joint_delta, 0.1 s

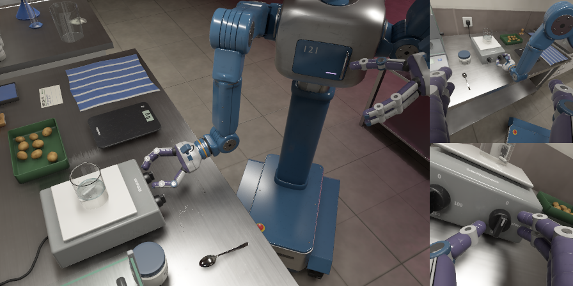R joints 116 -1 114 49 75 64, 589 -387 951, 66 -71 -24, -59 -69 42, 43, tips 0 -30 145, 12 30 146, -12 30 146. L joints 172 16 107 54 -66 -10, 513 89 1305, 17 -88 -44, -96 -25 12, 126, tips 0 75 145, 12 -74 147, -12 -74 147. Torso joints 755. Camera 1162 -18 1729, -68 -22 -70, -31 95 0

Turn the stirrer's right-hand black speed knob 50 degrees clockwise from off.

R499511493490500493496t500501500i500499500m500499500
